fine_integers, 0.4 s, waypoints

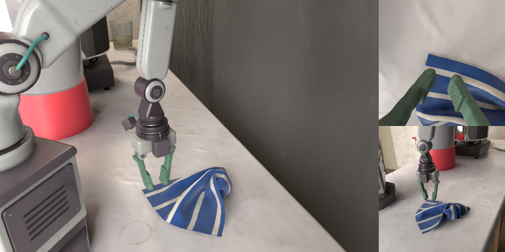R 252 -132 36, 0 -1 -100, 83 -56 0, 20. Camera -283 -474 502, 80 38 -47, 43 -90 -1
25247,-13244,3578,27698,14737,-92,2016

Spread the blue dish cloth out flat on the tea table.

25277,-13195,1765,27719,14712,-38,2016
